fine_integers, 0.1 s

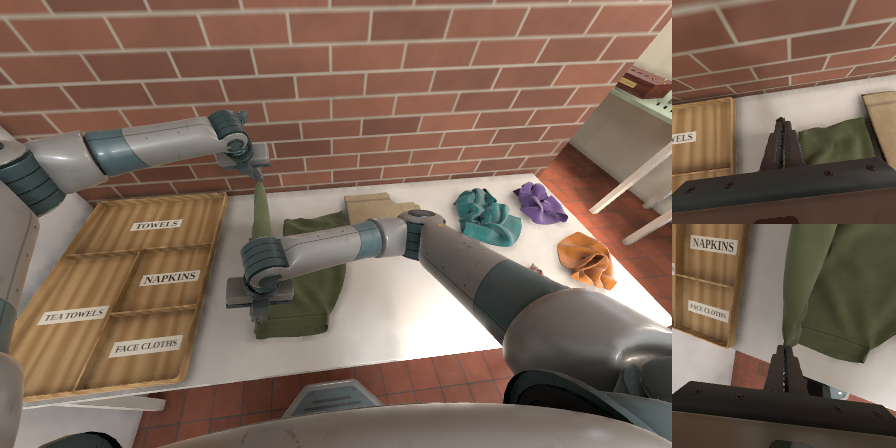R 359 165 950, 0 29 -96, 9 -95 -29, 3. L 775 174 1048, 47 0 -88, 0 -100 0, 4. Base. Head -7 51. Camera 133 -8 1565, 63 -7 -78, -11 -99 0
35879,16486,95031,-28443,-1272,-144,315,77530,17365,104782,30465,32,7566,384,0,0,0,-1137,8838

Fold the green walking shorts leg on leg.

35248,18178,95141,-28415,-1275,-163,344,77018,19059,104857,30455,38,7572,0,354,-953,-1,-1137,8838
